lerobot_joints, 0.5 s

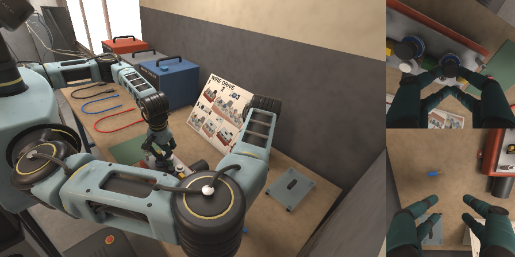R joints 106 64 -102 91 -83 92 114, 499 -364 1001, 0 1 -100, -3 100 1, 40, tips 19 -28 131, 19 28 131, -19 28 131, -19 -28 131. L joints 93 -1 -94 93 -95 90 -151, 383 -89 943, 13 6 -99, -42 91 0, 18, tips 18 17 130, 19 -18 131, -19 -5 127, -19 5 127. Torso joints 685. Base. Camera 92 -562 1456, 55 60 -58, 76 -65 6
{"right_j1.pos": 106.4, "right_j2.pos": 64.3, "right_j3.pos": -102.4, "right_j4.pos": 90.9, "right_j5.pos": -82.7, "right_j6.pos": 92.2, "right_j7.pos": 114.1, "right_grip.pos": 36, "right_thumb_x.pos": 18.7, "right_thumb_y.pos": -28.2, "right_thumb_z.pos": 131.0, "right_index_x.pos": 18.6, "right_index_y.pos": 28.2, "right_index_z.pos": 131.3, "right_middle_x.pos": -18.6, "right_middle_y.pos": 28.2, "right_middle_z.pos": 131.0, "right_ring_x.pos": -18.6, "right_ring_y.pos": -28.3, "right_ring_z.pos": 131.5, "left_j1.pos": 92.6, "left_j2.pos": -0.9, "left_j3.pos": -94.0, "left_j4.pos": 93.3, "left_j5.pos": -95.0, "left_j6.pos": 89.8, "left_j7.pos": -150.7, "left_grip.pos": 16, "left_thumb_x.pos": 18.4, "left_thumb_y.pos": 16.7, "left_thumb_z.pos": 130.4, "left_index_x.pos": 18.6, "left_index_y.pos": -17.7, "left_index_z.pos": 130.8, "left_middle_x.pos": -18.6, "left_middle_y.pos": -5.2, "left_middle_z.pos": 126.9, "left_ring_x.pos": -18.6, "left_ring_y.pos": 4.9, "left_ring_z.pos": 126.9, "t1.pos": 684.9, "forward.pos": 0.0, "left.pos": 0.0, "turn_left.pos": 0.0}

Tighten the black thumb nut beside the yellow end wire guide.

{"right_j1.pos": 106.5, "right_j2.pos": 64.4, "right_j3.pos": -102.4, "right_j4.pos": 91.1, "right_j5.pos": -82.8, "right_j6.pos": 92.2, "right_j7.pos": 114.2, "right_grip.pos": 36, "right_thumb_x.pos": 18.7, "right_thumb_y.pos": -28.3, "right_thumb_z.pos": 131.3, "right_index_x.pos": 18.6, "right_index_y.pos": 28.6, "right_index_z.pos": 131.2, "right_middle_x.pos": -18.6, "right_middle_y.pos": 28.3, "right_middle_z.pos": 131.2, "right_ring_x.pos": -18.6, "right_ring_y.pos": -28.4, "right_ring_z.pos": 131.4, "left_j1.pos": 92.8, "left_j2.pos": -0.5, "left_j3.pos": -94.0, "left_j4.pos": 94.1, "left_j5.pos": -95.3, "left_j6.pos": 88.7, "left_j7.pos": -160.2, "left_grip.pos": 3, "left_thumb_x.pos": 18.6, "left_thumb_y.pos": -5.9, "left_thumb_z.pos": 119.6, "left_index_x.pos": 17.6, "left_index_y.pos": 17.3, "left_index_z.pos": 109.8, "left_middle_x.pos": -18.6, "left_middle_y.pos": 15.8, "left_middle_z.pos": 112.9, "left_ring_x.pos": -18.6, "left_ring_y.pos": -17.1, "left_ring_z.pos": 112.9, "t1.pos": 685.1, "forward.pos": -0.1, "left.pos": 0.0, "turn_left.pos": 0.0}
